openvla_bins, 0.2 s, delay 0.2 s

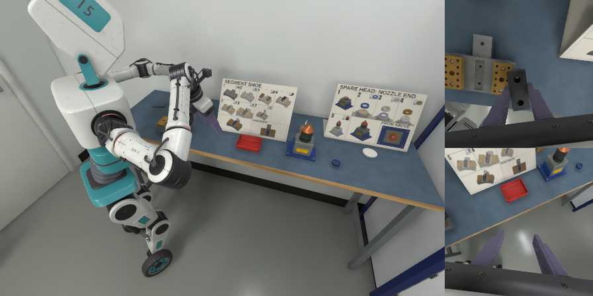R -38 -92 843, 33 50 80, 61 53 -59, 64. L -180 -175 1184, 1 74 67, 100 2 -3, 38. Base. Camera 779, 0 -75 -67

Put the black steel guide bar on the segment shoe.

128 128 128 128 128 128 127 96 125 140 129 142 141 2 128 128 128
